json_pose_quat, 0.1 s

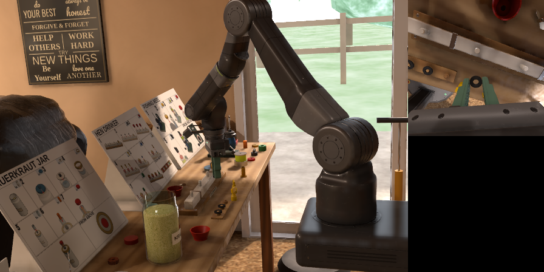R 491 -324 884, 0 1 -100, 46 -89 -1, 23. Base. Camera -12 1274 1409, 31 -92 -23, -95 -30 -7
{"arm": {"position": [0.491, -0.324, 0.884], "rotation": [0.004, -0.971, -0.238, 0.001], "gripper": 0.023}, "base": [0.000, 0.000, 0.000]}

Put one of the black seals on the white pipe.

{"arm": {"position": [0.513, -0.352, 0.895], "rotation": [0.000, -0.987, -0.163, 0.000], "gripper": 0.018}}
